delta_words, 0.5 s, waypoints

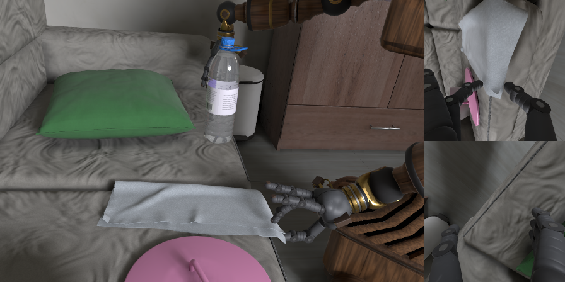R 69 414 1280, 0 100 0, -62 0 -79, 126, tips 0 -75 145, 23 74 147, 0 74 147, -23 74 147. L 198 514 608, -87 48 -10, 48 88 5, 38, tips 0 27 145, 23 -102 130, 0 -28 147, -23 -102 129. Camera 514, 4 46 89, 100 -9 0

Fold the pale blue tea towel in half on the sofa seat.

R right 0 L right 2 up 1 near 1 tipleft 1 close 4t500500500i500502501m500504500r500500501
